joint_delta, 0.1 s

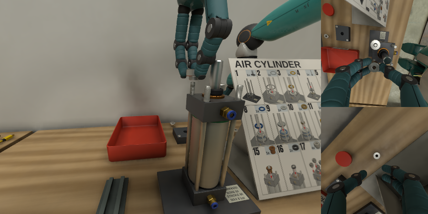R joints 100 59 -108 66 -64 70 -32, 564 -340 94, 0 0 -100, -61 -79 0, 33, tips 0 -26 145, 12 24 146, -12 24 146. L joints 110 21 -68 80 -77 97 -93, 392 -98 242, -1 0 -100, -100 -5 1, 16, tips 0 18 145, 12 -15 147, -12 -16 146. Torso joints 488. Base. Head -9 17. Camera 201 -14 240, 94 -14 -30, -15 -99 0

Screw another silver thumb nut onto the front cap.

R500500500500500500500501t500500500i500500500m500500500 L495499497504496495501485t500492497i500507498m500505498 B500500500 E500500
